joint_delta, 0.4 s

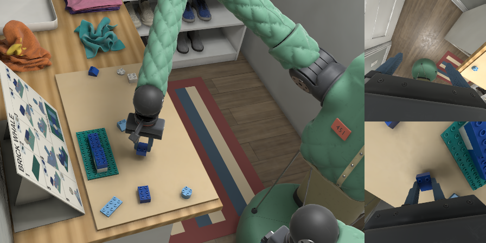R joints -34 125 21 119 109 -62 -1, 648 -418 56, 0 0 -100, 67 -74 0, 30. L joints 101 43 -81 107 -77 103 -113, 719 151 241, 0 0 -100, 0 -100 0, 110. Torso joints 455. Camera 1238 229 1134, -52 -45 -73, -75 64 14

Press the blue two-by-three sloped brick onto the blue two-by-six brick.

R492490530422532450323470 L500500500499500500500500
